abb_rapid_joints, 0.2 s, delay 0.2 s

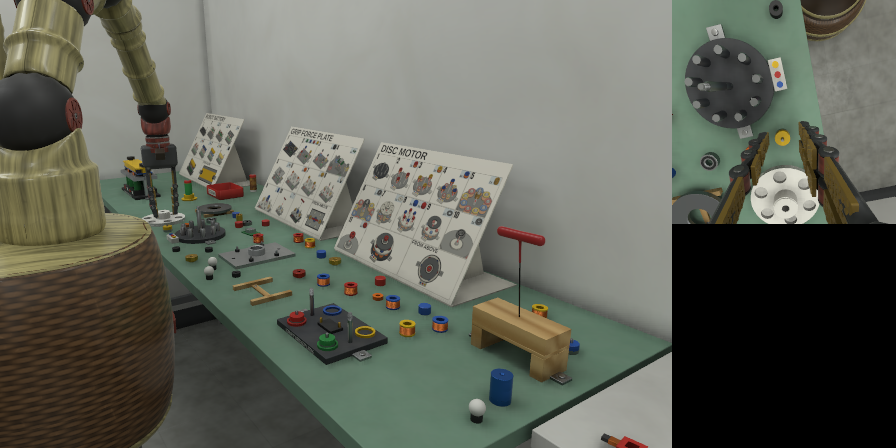R joints -68 36 27 75 0 43 -20, 279 617 74, 0 -1 -100, -100 4 0, 40. Torso joints 256. Base. Camera 98 -934 449, 40 87 -28, 91 -42 -1
MoveAbsJ [-68.0,36.1,26.7,74.5,-0.1,42.8,-19.5], vmax, fine, tool0;
g_MoveTo 40.1;
Set_torso [255.7];
Set_base [0.0,0.0,0.0];

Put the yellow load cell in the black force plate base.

MoveAbsJ [-67.9,39.2,26.0,71.4,0.2,42.5,-21.9], vmax, fine, tool0;
